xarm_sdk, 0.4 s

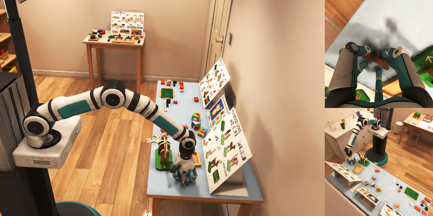R 720 42 17, 0 0 -100, 8 100 0, 58, tips 0 -36 147, 23 -7 147, 21 30 147, -23 31 147, -37 -12 147. Base. Camera 593 -960 1048, 0 85 -52, 100 3 5
arm.set_servo_cartesian([719.7, 41.8, 16.9, -180.0, -0.2, 175.4])
arm.set_gripper_position(313)
arm.move_thumb(0.0, -36.3, 146.6)
arm.move_index(22.9, -7.4, 146.7)
arm.move_middle(21.4, 29.7, 146.7)
arm.move_ring(-22.5, 31.2, 146.7)
arm.move_little(-36.7, -11.9, 146.8)
base.move(0.0, 0.0, 0.0)

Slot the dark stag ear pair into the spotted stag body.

arm.set_servo_cartesian([719.9, 41.9, 15.8, -180.0, -0.1, 175.4])
arm.set_gripper_position(285)
arm.move_thumb(0.0, -32.8, 146.6)
arm.move_index(19.4, -5.9, 146.7)
arm.move_middle(19.3, 26.7, 146.7)
arm.move_ring(-20.5, 28.2, 146.7)
arm.move_little(-33.2, -10.4, 146.8)
